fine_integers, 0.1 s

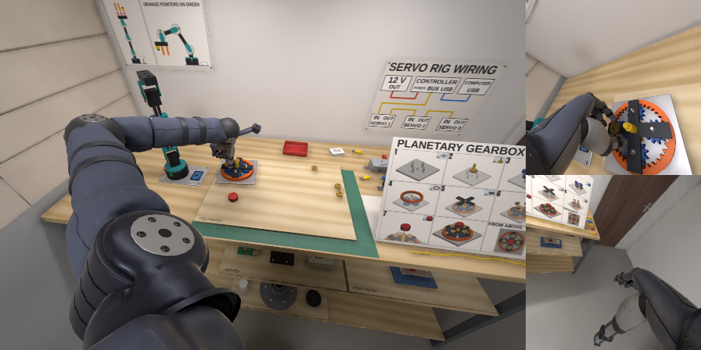R 388 -434 268, 0 0 -100, 100 0 0, 96, tips 15 -12 123, 21 106 124, 4 106 125, -13 107 122, -28 104 102. L 406 671 56, 0 0 -100, -22 -97 0, 15, tips 15 -25 124, 15 -68 125, 6 -43 75, -10 -41 66, -21 -39 60. Base. Head 52 40. Camera 103 67 547, 47 60 -64, 79 -62 0
38822,-43397,26806,-22212,-22212,3,9600,1494,-1196,12309,2112,10565,12424,395,10618,12530,-1255,10668,12163,-2816,10435,10223,40606,67108,5595,31204,-3549,70,1542,1487,-2536,12407,1517,-6835,12545,579,-4320,7459,-988,-4065,6555,-2105,-3933,5967,0,0,0,9053,6963

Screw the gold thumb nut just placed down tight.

38805,-43402,26813,-22213,-22212,-2,9600,1493,-1192,12310,2112,10562,12425,393,10616,12531,-1256,10666,12164,-2816,10434,10224,40319,67223,5583,31202,-3557,61,884,1484,-2932,12407,1517,-6341,12544,617,-4315,7418,-989,-4066,6478,-2175,-3939,5917,-1,0,5,9049,6963
